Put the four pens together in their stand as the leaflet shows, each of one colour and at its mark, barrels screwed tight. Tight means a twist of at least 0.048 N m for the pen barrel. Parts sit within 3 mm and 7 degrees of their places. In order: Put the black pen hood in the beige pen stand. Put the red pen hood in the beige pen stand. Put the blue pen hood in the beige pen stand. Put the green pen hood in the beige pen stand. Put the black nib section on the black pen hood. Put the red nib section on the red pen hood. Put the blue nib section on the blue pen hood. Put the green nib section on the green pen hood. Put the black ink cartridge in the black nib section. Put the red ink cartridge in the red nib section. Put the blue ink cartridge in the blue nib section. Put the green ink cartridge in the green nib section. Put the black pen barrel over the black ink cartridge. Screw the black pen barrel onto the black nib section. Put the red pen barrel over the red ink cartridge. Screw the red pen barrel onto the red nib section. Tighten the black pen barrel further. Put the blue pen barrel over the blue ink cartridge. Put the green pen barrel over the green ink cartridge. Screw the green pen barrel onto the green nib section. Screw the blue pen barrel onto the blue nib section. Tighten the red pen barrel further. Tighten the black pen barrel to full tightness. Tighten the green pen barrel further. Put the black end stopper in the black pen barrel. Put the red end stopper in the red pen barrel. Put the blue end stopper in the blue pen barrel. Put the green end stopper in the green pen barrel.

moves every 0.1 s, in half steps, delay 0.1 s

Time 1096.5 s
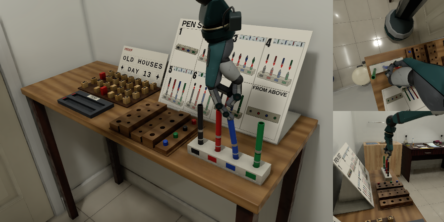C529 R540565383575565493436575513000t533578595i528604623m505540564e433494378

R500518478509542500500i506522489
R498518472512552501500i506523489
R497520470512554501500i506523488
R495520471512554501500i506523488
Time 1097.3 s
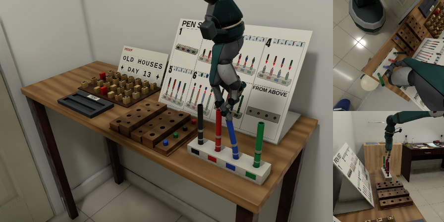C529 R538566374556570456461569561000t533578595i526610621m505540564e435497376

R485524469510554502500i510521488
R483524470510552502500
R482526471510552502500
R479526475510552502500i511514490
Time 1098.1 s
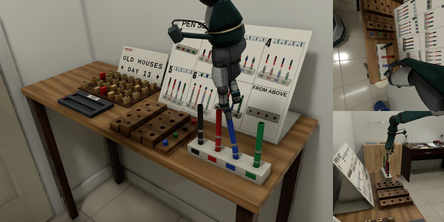C529 R530567369513579441521556580000t533578595i527617618m505540564e434495374

R476528478511552504500i512507495
R475530481512552505500i511505496
R475530485510552506500
R477530489510552506500i509502498
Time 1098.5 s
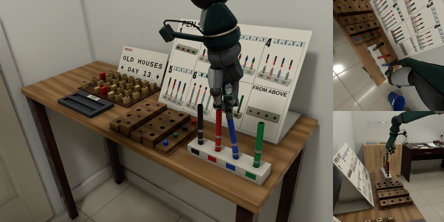C529 R525568369491585448551549571000t533578595i531619617m505540564e432492372

R477528489510552506500i508501499
R476528492511552508500i507500500
R476528496511552508500i506500500
R477528498511552508500i505499500
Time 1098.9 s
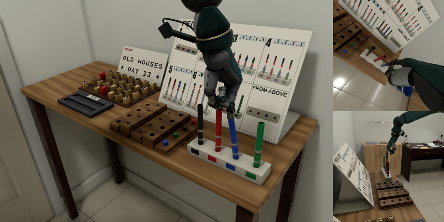C529 R520570371473590465578542547000t533578595i533618617m505540564e429488372

R478526500511552508500
R479526503512552510500i504498501
R483524506512548510500i502495502
R486524503507532510500
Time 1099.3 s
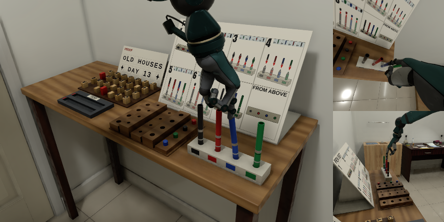C529 R517571374464592484589539522000t533578595i536618617m505540564e427485372

R491522495i500495502
Ri499496502
hold
Ri497495503
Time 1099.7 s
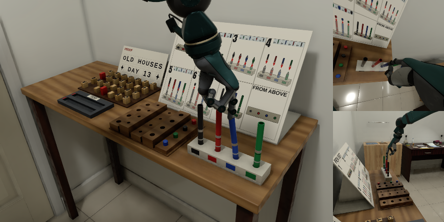C529 R516571376463592490591538514000t533578595i536617617m505540564e426484372

Ri497494503
R493520495501502511500i496493504
R492522502505520511500i496492504
R489522510510540511500i495491504
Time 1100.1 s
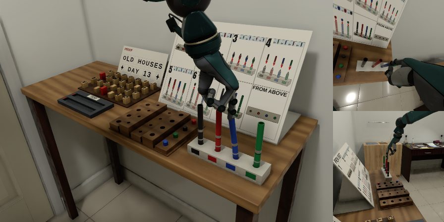C529 R516571377463593493592538510000t533578595i533615619m505540564e426484372

R487522515512550512500i494490505
R488522517512552512500i494490505
R491522518512554512500i494489505
R493522521512554512500i494491504
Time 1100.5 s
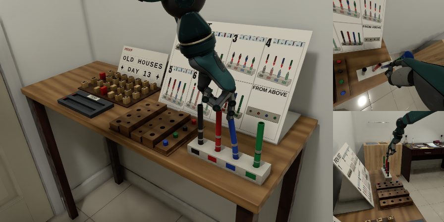C529 R515571382465592516590538480000t533578595i531611621m505540564e424482373

R493522523512554512500
R493520523513556514500i494492502
R496520524513556514500i494491503
R500520527514554511500i493492502
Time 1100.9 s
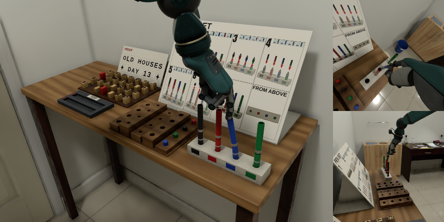C529 R517571387474589537577542452000t533578595i530608622m505540564e423481374

R502518526514554511500
R504516527515556513500
R507516528515556513500i493495501
R507516528514556511500
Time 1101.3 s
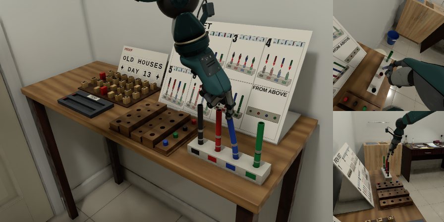C529 R520570391491584553555549432000t533578595i529605623m505540564e423481375

R506516526514556511500i493497500
R507514528514556511500i493498500
R510514526514556511500i493501500
R511514523513556509500i493502500
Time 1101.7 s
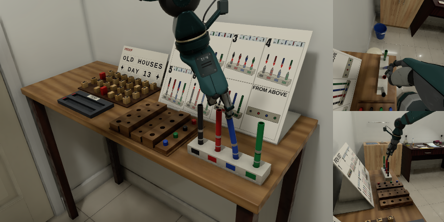C529 R523569393508579561530556423000t533578595i529604623m505540564e424482376

R513514523513558509500i493504499
R515514522513558509500i493505499
R514514520513556509500i493506499
R515514517512556507500i493508498
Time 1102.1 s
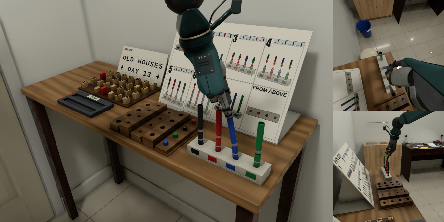C529 R528568394530573561498564423000t533578595i528601624m505540564e425484377

R514514515514556506500i493507498
R515514513513558505500
R514514511513558505500i494509497
R515512508513558505500i494511497
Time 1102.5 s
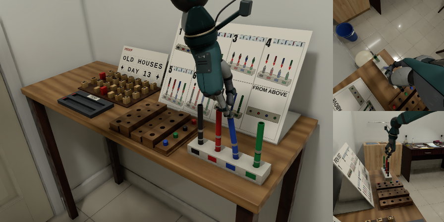C529 R533567393551569552470570436000t533578595i527599624m505540564e427486378

R513510505513558505500i495513496
R512510503513558505500i495515495
R513510498513556505500i496516494
R511510495511552504500i497517494
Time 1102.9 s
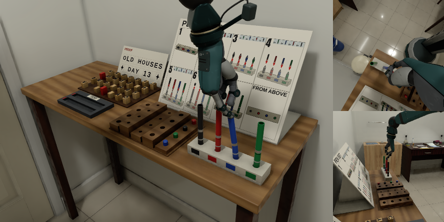C529 R537567390568566532446575462000t533578595i525599624m505540564e430490379

R506512499508536503500i498519493
Ri498520493
Ri499521492
Ri499522491
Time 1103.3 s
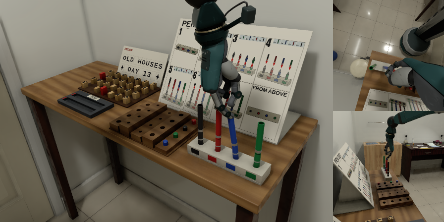C529 R538566389572565524440575473000t533578595i525602624m505540564e431491379

Ri500521491
Ri500522491
R498514505i501525489
R507510505500502500500i502525488
